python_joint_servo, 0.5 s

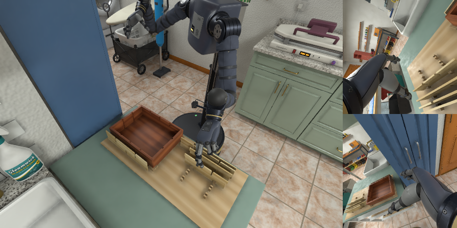R joints 41 36 -20 133 -115 81 -95, 449 -58 405, -8 84 -54, 99 1 -13, 96, tips 15 -12 123, 21 106 124, 4 106 125, -13 107 122, -28 104 102. L joints 1 26 49 110 7 -81 -22, 356 673 195, -13 44 -89, -87 -47 -11, 96, tips 15 12 123, 24 -105 124, 6 -106 125, -10 -40 66, -22 -39 60. Torso joints 790. Base. Camera 630 998 809, -25 -67 -70, -94 33 1
right.servo_j([0.716, 0.622, -0.344, 2.321, -2.003, 1.417, -1.651])
right.gripper.move(0.096)
right.move_thumb(0.015, -0.012, 0.123)
right.move_index(0.021, 0.106, 0.124)
right.move_middle(0.004, 0.106, 0.125)
right.move_ring(-0.013, 0.107, 0.122)
right.move_little(-0.028, 0.104, 0.102)
left.servo_j([0.026, 0.461, 0.854, 1.915, 0.124, -1.414, -0.386])
left.gripper.move(0.096)
left.move_thumb(0.015, 0.012, 0.123)
left.move_index(0.024, -0.105, 0.124)
left.move_middle(0.006, -0.106, 0.125)
left.move_ring(-0.010, -0.040, 0.066)
left.move_little(-0.022, -0.039, 0.060)
torso.move(0.790)
base.move(0.000, 0.000, 0.000)

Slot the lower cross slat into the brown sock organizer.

left.servo_j([0.054, 0.441, 0.873, 1.884, 0.131, -1.476, -0.508])
left.move_index(0.023, -0.106, 0.124)
left.move_little(-0.021, -0.039, 0.061)
